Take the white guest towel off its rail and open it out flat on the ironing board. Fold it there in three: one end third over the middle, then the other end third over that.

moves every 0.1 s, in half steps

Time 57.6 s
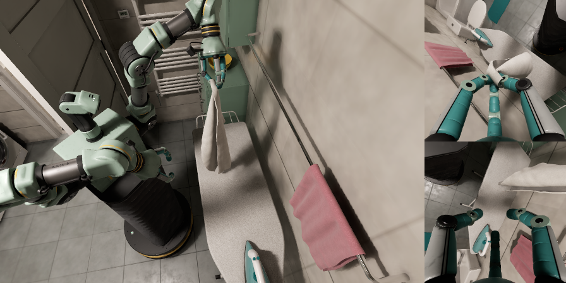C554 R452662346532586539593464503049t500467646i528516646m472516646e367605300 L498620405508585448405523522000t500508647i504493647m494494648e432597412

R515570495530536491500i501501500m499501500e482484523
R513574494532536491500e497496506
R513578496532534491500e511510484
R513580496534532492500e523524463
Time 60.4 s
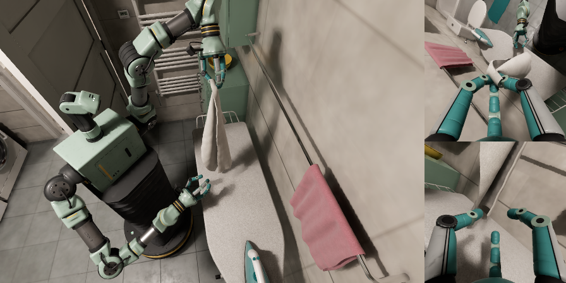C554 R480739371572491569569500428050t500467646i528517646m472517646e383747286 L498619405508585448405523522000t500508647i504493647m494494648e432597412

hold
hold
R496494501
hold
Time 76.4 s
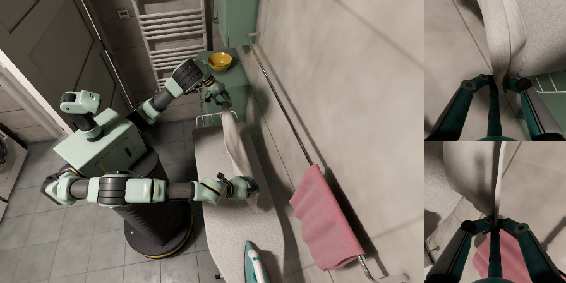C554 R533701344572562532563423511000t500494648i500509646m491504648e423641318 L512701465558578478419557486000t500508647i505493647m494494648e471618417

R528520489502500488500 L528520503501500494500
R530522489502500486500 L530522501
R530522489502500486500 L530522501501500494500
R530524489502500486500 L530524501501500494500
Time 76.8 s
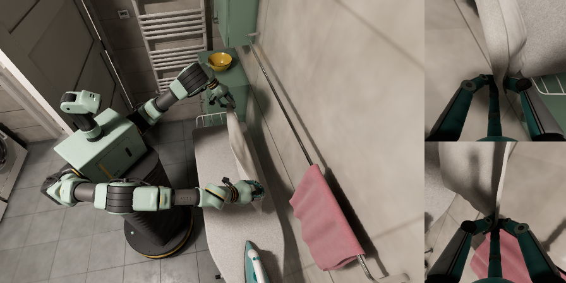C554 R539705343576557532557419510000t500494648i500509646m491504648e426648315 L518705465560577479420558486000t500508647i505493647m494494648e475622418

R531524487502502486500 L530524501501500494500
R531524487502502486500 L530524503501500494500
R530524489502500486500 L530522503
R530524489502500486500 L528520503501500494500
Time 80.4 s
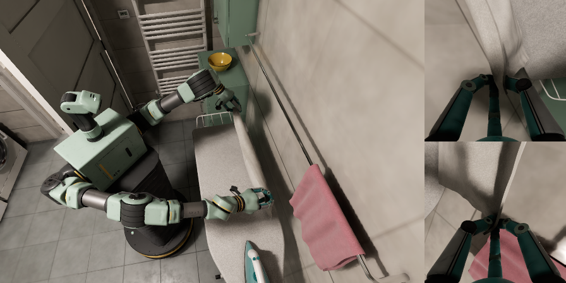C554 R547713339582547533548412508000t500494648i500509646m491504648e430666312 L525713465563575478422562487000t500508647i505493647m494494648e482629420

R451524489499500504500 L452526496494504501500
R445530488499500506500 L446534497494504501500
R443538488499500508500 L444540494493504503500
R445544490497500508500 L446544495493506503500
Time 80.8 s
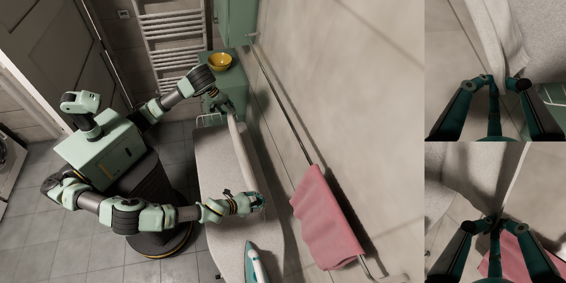C554 R539719337580550533550414508000t500494648i500509646m491504648e427662306 L517719465562574474422560486000t500508647i505493647m494494648e481628427

R447548491497500508500 L448546493493506503500
R449550491 L448548493493506503500
R448550493499500506500 L450548493493504503500
R449550491499502508500 L450550493493504503500
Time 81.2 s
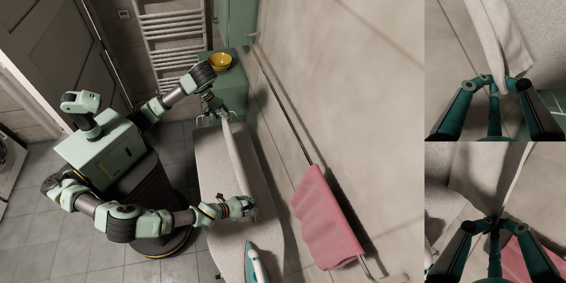C554 R531728336579553532553416509000t500494648i500509646m491504648e425662300 L509727463560574470420559486000t500508647i505493647m494494648e482630435

R450550493499502508500 L453552492493504503500e510526559
R451550491499502508500 L453552492494504501500e509528563
R450552493499500508500 L453552492494504501500e507532562
R450550493499500508500 L450550493494504501500
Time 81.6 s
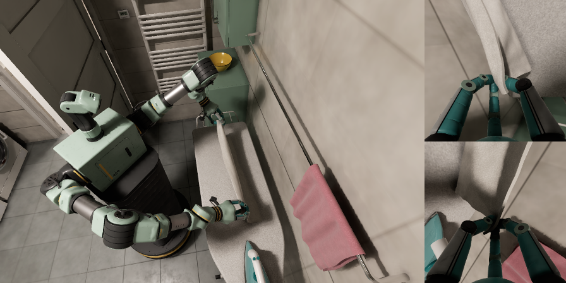C554 R524736335576557531557418509000t500494648i500509646m491504648e423663297 L502736462558574466419558486000t500508647i505493647m494494648e484634445

R451550491499500508500 L450550493494504501500
R451550491499500506500 L449550491494504501500
R449550491499500506500 L449548491494504501500
R449550491497500506500 L447548491496504501500
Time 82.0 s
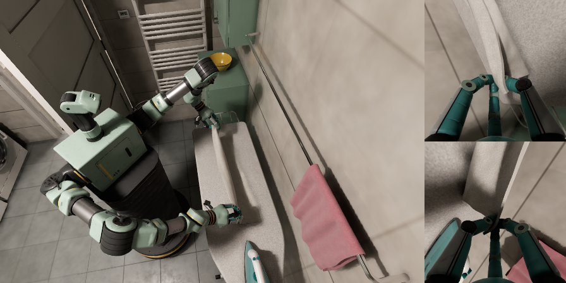C554 R516745333574560530560421510000t500494648i500509646m491504648e421665293 L494745461557573462419557486000t500508647i505493647m494494648e484641456

R449548491497500506500 L446546493496504499500
R449548491499500508500 L446548493496504499500
R447548491499500508500 L446548493494504499500
R447546491 L446548493
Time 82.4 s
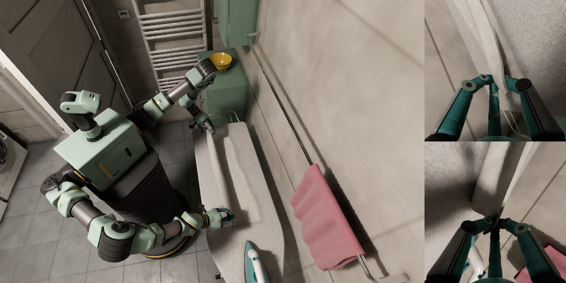C554 R508753332572563529563423511000t500494648i500509646m491504648e420668290 L486753459557571459419556486000t500508647i505493647m494494648e484649467

R446546493499500506500e494518487 L446546493496504499500
R448544493499502506500e496518489 L448544493496502499500
R452542494499502506500 L450542493496502499500
R458536495499502506500 L457536492496502499500
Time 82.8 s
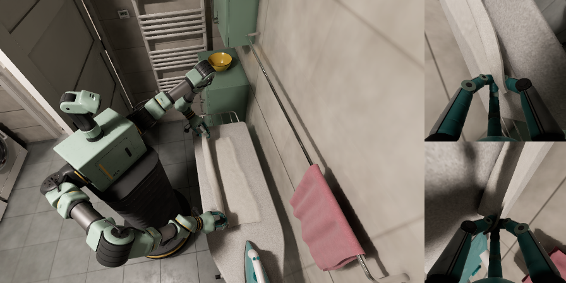C554 R500761331570565528565425511000t500494648i500509646m491504648e418671287 L479761458556570456419556486000t500508647i505493647m494494648e481658478

R467528494497500504500 L467528494
R478516496 L476516496
hold
R494500499
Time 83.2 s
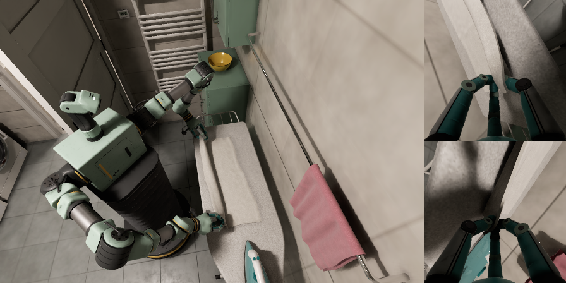C554 R497764330569567528566426511000t500494648i500509646m491504648e418673286 L475764457556570456419556486000t500508647i505493647m494494648e479663483

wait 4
R500496502 L498498500
hold
hold
L498498502
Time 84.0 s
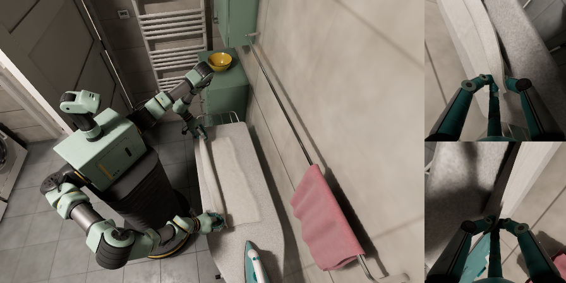C554 R497764331569567528567426511000t500494648i500509646m491504648e418673286 L475764457556570456419556486000t500508647i505493647m494494648e479664483

hold
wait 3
R492502497 L492500499
R487508496 L486506498
R479516494500500502500 L476512496
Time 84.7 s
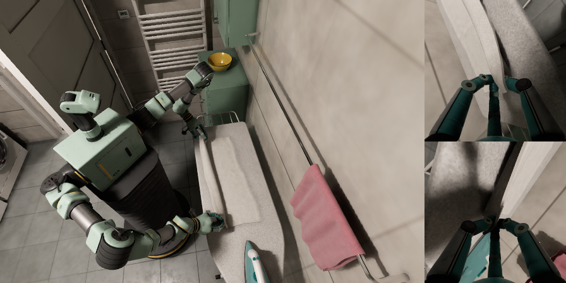C554 R497765330569567528567426511000t500494648i500509646m491504648e418673285 L475765458556570456419556486000t500508647i505493647m494494648e478664484

R472520495 L470518495
R468524494499500504500e491524484 L466522496
R465524494e487522481 L464524496
R463524493e487522481 L462524495500502498500
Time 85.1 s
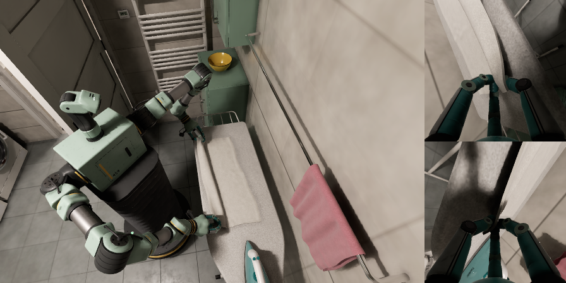C554 R493769330568568528568427512000t500494648i500509646m491504648e416676283 L470768457556570456419556486000t500508647i505493647m494494648e476669489

R463520491500500502500e490518486 L464524496
R469516492e490516486 L468518496
R474512495500500502500e490512488 L474514497500500500500
R482508497e494512491 Le490514510
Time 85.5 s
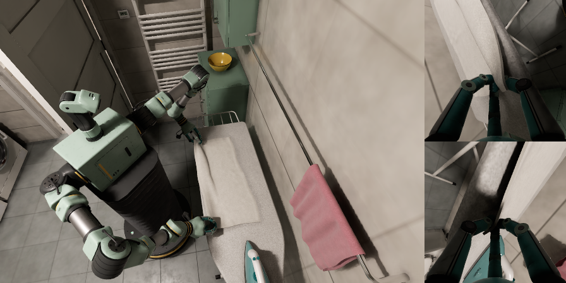C554 R488772328567569528569428512000t500494648i500509646m491504648e414678280 L465772456556569455419557487000t500508647i505493647m494494648e472675494

Re498508498 L490504498
hold
hold
hold
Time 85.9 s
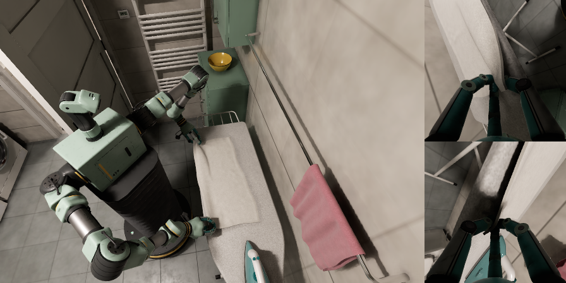C554 R487773328567569528569428512000t500494648i500509646m491504648e413679279 L465773456556570455419557486000t500508647i505493647m494494648e471676495

hold
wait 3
R494498499 L490498498
R492498499 L484498497
R490500498e495504495 L478498498
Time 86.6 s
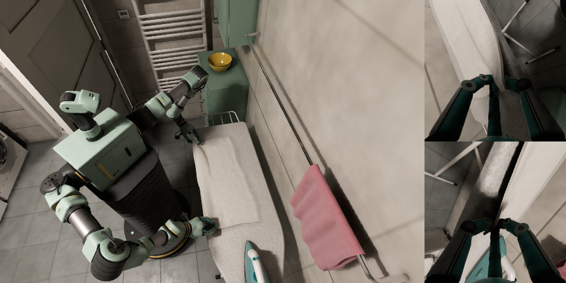C554 R486773328567569527569428512000t500494648i500509646m491504648e413679279 L464773456556570455419557486000t500508647i505493647m494494648e471677495

R488500498e493508493 L478498498e488510510
Re495508493 L482500499e493508507
hold
hold
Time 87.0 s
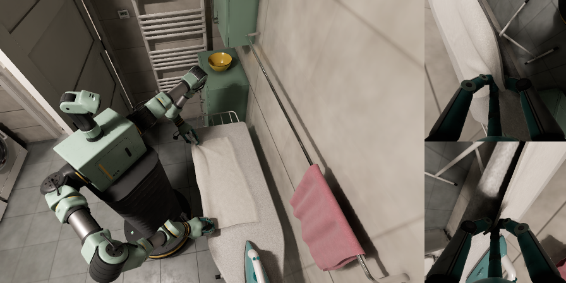C554 R485773328567569527569428512000t500494648i500509646m491504648e412680278 L461773456556570455419557486000t500508647i505493647m494494648e470678496

hold
hold
hold
R508486501 L510486502
R520474503500500498500 L524472504
